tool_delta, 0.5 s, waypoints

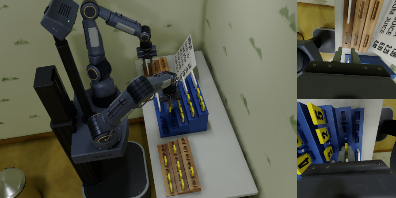R 16 1256 1023, 0 100 0, -99 0 -14, 7. L -100 1186 1306, 0 100 0, 99 0 13, 28. Base. Camera 1370, -6 75 65, 100 8 0

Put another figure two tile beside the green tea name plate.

R500500510500500501493 L499500500499500499500 B500500500
